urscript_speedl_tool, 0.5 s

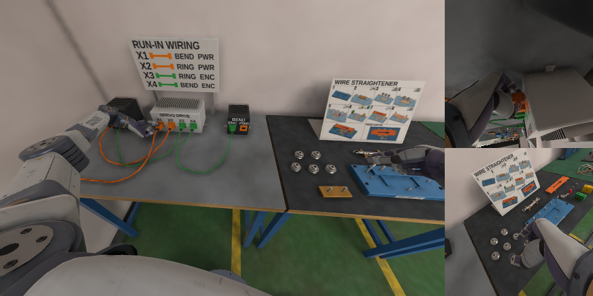R 430 317 273, -46 71 53, 86 21 47, 23, tips 15 20 124, 15 73 125, 6 43 74, -10 40 66, -22 39 60. L -349 487 648, 87 9 49, 2 -99 14, 5, tips 4 -36 121, 15 -66 125, 7 -45 63, -10 -43 56, -22 -42 51. Base. Head 17 46. Camera 540, 0 71 70, 100 0 0

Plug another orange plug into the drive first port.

speedl(in_tool([0.002, 0.006, 0.006, 0.00, -0.01, 0.00]), a=5) # right
rq_move(195) # right
set_thumb([0.000, 0.000, 0.000]) # right
set_index([0.000, 0.000, 0.000]) # right
set_middle([0.000, 0.000, 0.000]) # right
set_ring([0.000, 0.000, 0.000]) # right
set_little([0.000, 0.000, 0.000]) # right
speedl(in_tool([0.003, 0.002, 0.004, -0.02, 0.03, -0.02]), a=5) # left
rq_move(255) # left
set_thumb([-0.003, 0.002, 0.001]) # left
set_index([0.001, 0.002, -0.001]) # left
set_middle([0.000, 0.000, 0.000]) # left
set_ring([0.000, 0.000, 0.000]) # left
set_little([0.000, 0.000, 0.000]) # left
set_base([0.000, 0.000, 0.000])
set_head([0.00, 0.00])
